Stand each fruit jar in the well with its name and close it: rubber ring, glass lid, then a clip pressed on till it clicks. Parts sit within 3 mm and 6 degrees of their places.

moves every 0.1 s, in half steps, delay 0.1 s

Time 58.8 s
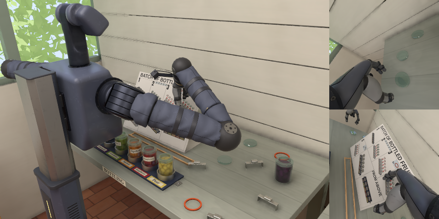C523 R512620544500600500501500600078t515500625i523593625m507593625r490540566l479539559e543612460 L399649651500600500464500407067t515494624i524413625m507413625r490460566l479461560e317584596

R590500433497522500500
R590500433498522501500
R590500433500522500500
R590500433502522499500
R588500434500520500500
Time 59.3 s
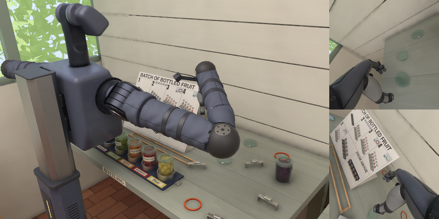C523 R536620526500600500522500598078t515500625i523593625m507593625r490540566l479539559e534598429 L399649651500600500464500407067t515494624i524413625m507413625r490460566l479461560e317584596

R589500436500520500500
R591500435500522500500
R591502432499522498500
R590504433499522498500
R590506433500522500500
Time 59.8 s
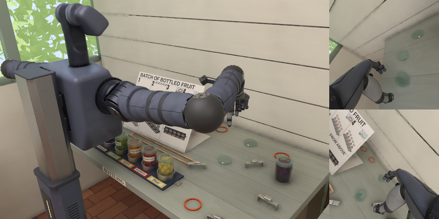C523 R561621508500600500540501592078t515500625i523593625m507593625r490540566l479539559e521570413 L399649651500600500464500407067t515494624i524413625m507413625r490460566l479461560e317584596

R590510433500522500500
R590516433500522500500
R587524435499522498500
R583534438499522498500
R580544440499522498500
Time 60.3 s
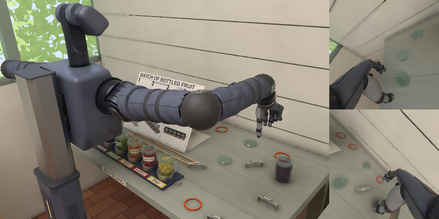C523 R585625491500600500558500581078t515500625i523593625m507593625r490540566l479539559e519568412 L399649651500600500464500407067t515494624i524413625m507413625r490460566l479461560e317584596

R569558449500520500500
R553570461500518500500
R532566475499514498500
R514552489499512498500
R502528499
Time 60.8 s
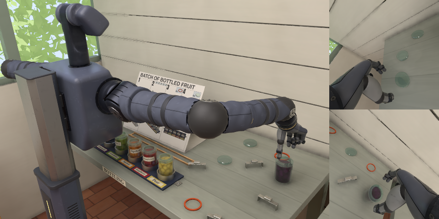C523 R600641480499600500571501571078t515500625i523593625m507593625r490540566l479539559e523574414 L399649650500600500464500407067t515494624i524413625m507413625r490460566l479461560e317584596

R498508501
hold
hold
R501514502
R500530503500500497500
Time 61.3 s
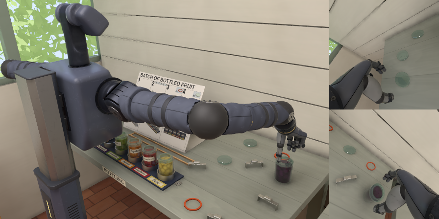C523 R600643480500600500572500569078t515500625i523593625m507593625r490540566l479539559e523575414 L399649651500600500464500407067t515494624i524413625m507413625r490460566l479461560e317584596

R500542503
R498544501
R498540501
R500530500
R502516499
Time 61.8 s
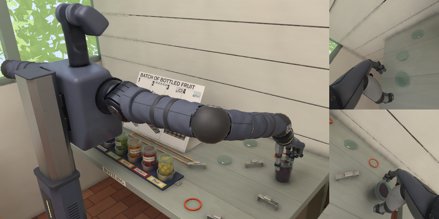C523 R600654481501600500572500569078t515500625i523593625m507593625r490540566l479539559e525579415 L399649651500600500464500407067t515494624i524413625m507413625r490460566l479461560e317584596

R500504500
hold
Rt500503500i500496500m500496500
Rt500504500i500495500m500495500
Rm500495500
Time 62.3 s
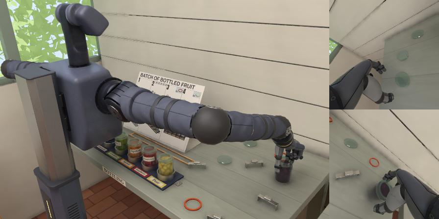C523 R600655481501600500572499569075t515501625i523591625m507592625r490540566l479539559e525580416 L399649651500600500464500407067t515494624i524413625m507413625r490460566l479461560e317584596

Rt500504500i500495500m500495500
Rt500504500i500495500m500495500
Ri500495500m500495500
Rt500504500i500495500m500495500
Rt500504500i500495500m500495500
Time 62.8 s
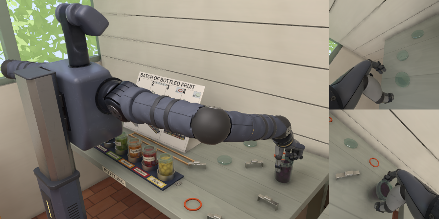C523 R600655481501600500572499569061t515507625i523584625m507584625r490540566l479539559e525580416 L399649651500600500464500407067t515494624i524413625m507413625r490460566l479461560e317584596

Rt500504500i500495500m500495500
Rt500504500i501500500m500495500
Rt500504500i500501500m500501500
Ri500498500m500498500
Rt500511499i499493499m500494498r500500498l500500498
Rt501519497i499489498m499489497r500500497
Rt501521497i499489499m499488497r500500497l500500497
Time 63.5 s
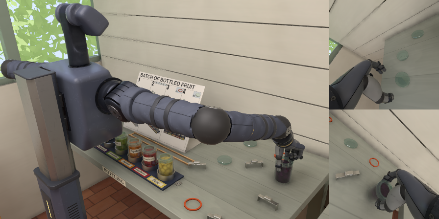C523 R600655481501600500572499569052t515512625i524580625m506579625r490540565l479539558e525580416 L399649651500600500464500407067t515494624i524413625m507413625r490460566l479461560e317584596

Rt502522497i499488499m500488498r500500497
Rm500488498r500500497l501501498
Rt501522496r500500497l501501498
Rr500500497l501501498
R500496500
R500472500500496500500r500501497l500500498
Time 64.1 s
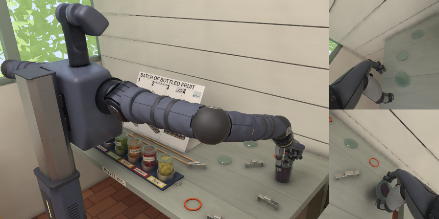C523 R600655481501600500572499569050t515513624i524579625m506578625r491540560l479540554e525580416 L399649651500600500464500407067t515494624i524413625m507413625r490460566l479461560e317584596

R498440501500490500500
R494410505500484500500l500500498
R486396511500478500500
R477392523500474500500r499501499l500501499
R469398529500472500500
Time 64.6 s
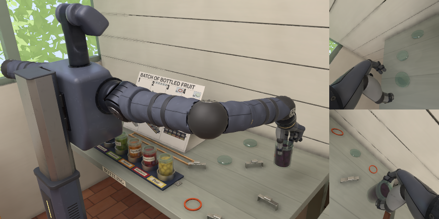C523 R598636482501600500562499579050t515513624i524578626m506578625r491541557l479541552e523575414 L399649651500600500464500407067t515494624i524413625m507413625r490460566l479461560e317584596

R459408539501472502500
R450416546501472502500r500501499l500501499
R440426557500474500500
R434436561500474500500
R429448565501474502500
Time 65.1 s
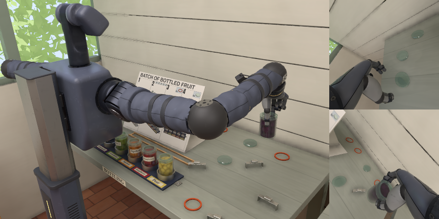C523 R585613494501600500540499592050t515513624i524578626m506578625r490542556l478542551e523575414 L399649650500600500464500407067t515494624i524413625m507413625r490460566l479461560e317584596

R427458569501472502500
R426468570500472500500
R424474572500474500500
R422480573501474502500
R419484575501472502500
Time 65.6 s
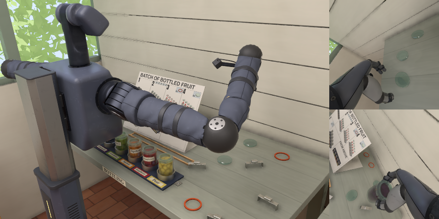C523 R564604513501600501516499599050t515513624i524578626m506578625r490542556l478542551e532590423 L399649650500600500464500407067t515494624i524413625m507413625r490460566l479461560e317584596

R419490575498472501500
R421494574500474500500
R418496571500474500500
R415496566500474500500
R409496563501472502500
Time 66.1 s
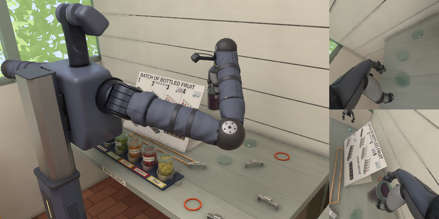C523 R542602532501600500491500600050t515513624i524578626m506578625r490542556l478542551e542601444 L399649651500600500464500407067t515494624i524413625m507413625r490460566l479461560e317584596

R406498558501472502500
R404498549501474502500
R401498542500474500500
R399498536500472500500
R395498531501472502500
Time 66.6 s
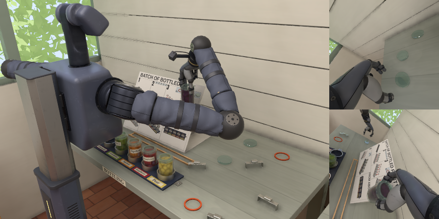C523 R516602546501600500466500594050t515513624i524578626m506578625r490542556l478542551e546605465 L399649651500600500464500407067t515494624i524413625m507413625r490460566l479461560e317584596

R393498525501474502500
R393498519501474502500
R394498517501474502500
R393500515500474500500
R391506513500472500500
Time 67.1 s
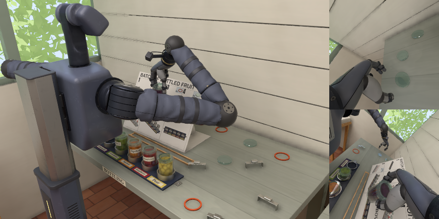C523 R487602552500600501444499583050t515513624i524578626m506578625r490542556l478542551e545605486 L399649651500600500464500407067t515494624i524413625m507413625r490460566l479461560e317584596

R393510515501472502500
R394514514501474502500
R396520512500474500500
R399528513500474500500
R401536513501474502500
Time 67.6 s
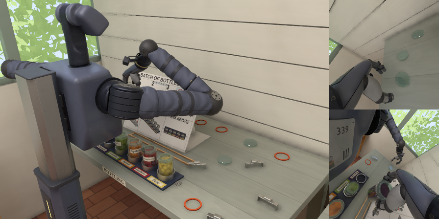C523 R458607555501600501424500566050t515513624i524578626m506578625r490542556l478542551e537604511 L399649651500600500464500407067t515494624i524413625m507413625r490460566l479461560e317584596

R406548512500474503500
R412560510501472502500
R426572509501472502500
R439582507501474502500
R456590506501476502500
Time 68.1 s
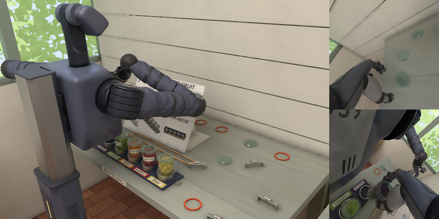C523 R435623558500600500410500544050t515513624i524578626m506578625r490542556l478542551e524612526 L399649651500600500464500407067t515494624i524413625m507413625r490460566l479461560e317584596

R472590504501476502500
R486574501501480502500
R494554499500486500500
R500528500
R500508500
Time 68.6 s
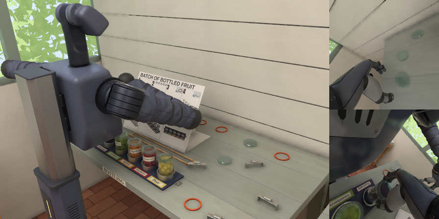C523 R429643558500600500404500528050t515513624i524578626m506578625r490542556l478542551e519624523 L399649651500600500464500407067t515494624i524413625m507413625r490460566l479461560e317584596

hold
hold
hold
R503510500
R503524500501500502500
R501534502
